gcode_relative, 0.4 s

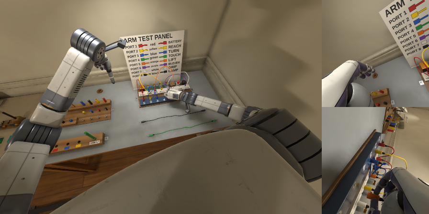R 578 -355 78, 83 -28 -47, 33 94 3, 1, tips 18 34 107, 19 57 108, 6 44 66, -10 42 59, -22 40 54. L 625 -13 356, 0 0 -100, -100 0 0, 96, tips 15 12 123, 21 -106 124, 4 -106 125, -13 -107 122, -28 -104 102. Base. Camera 112 -32 740, 48 -25 -84, -46 -89 0

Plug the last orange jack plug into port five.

T1 G91 G1 X0.1 Y-0.1 Z-12.7 A0.0 B0.0 C0.0 S0.2
